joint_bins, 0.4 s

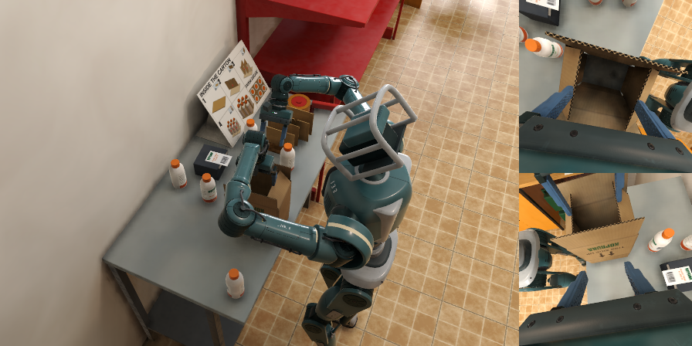R joints 76 57 -56 110 113 -87 -39, 412 -161 1171, -5 57 -82, 100 7 -1, 66. L joints 114 20 -98 102 -68 81 -6, 398 6 1154, 1 -8 -100, -100 -7 -1, 110. Torso joints 483. Base. Camera -14 929 2432, 25 -58 -78, -92 -39 -1

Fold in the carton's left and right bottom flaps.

128 128 128 128 128 128 128 153 125 127 126 128 126 126 128 232 128 128 128 128
